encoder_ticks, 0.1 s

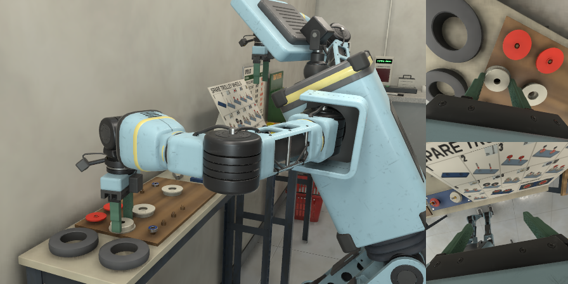R joints 17 129 44 113 -44 96 -135, 365 -300 285, 0 0 -100, 0 -100 0, 110. L joints 122 77 -93 103 -90 89 -145, 463 469 17, 1 0 -100, 18 -98 0, 51. Torso joints 380. Base. Camera -41 1190 421, 36 -90 -24, -93 -38 2
2242,3510,2546,3333,1543,3146,511,110,3439,2929,985,3214,1027,3066,400,51,380,0,0,2048

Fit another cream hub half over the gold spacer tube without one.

2243,3510,2546,3333,1542,3146,511,110,3446,2928,992,3220,1031,3079,406,41,380,0,0,2048
